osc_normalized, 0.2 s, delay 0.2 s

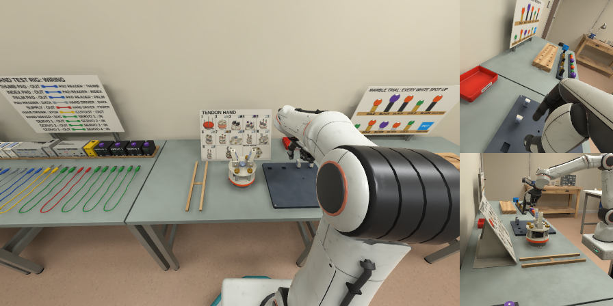R 632 -171 121, 26 2 -96, 3 -100 -1, 18, tips 21 39 176, 22 94 178, 9 62 106, -14 57 94, -30 55 84. Base. Camera 27 157 620, 78 1 -62, 1 -100 0

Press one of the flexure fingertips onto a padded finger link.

[0.102, -0.249, -0.051, -0.011, 0.159, 0.002, 0.73, 0.000, 0.000, 0.000, 0.000, 0.000, 0.000, 0.000, 0.000, 0.000, 0.000, 0.000, 0.000, 0.000, 0.000, 0.000, 0.000, 0.000, 0.000]
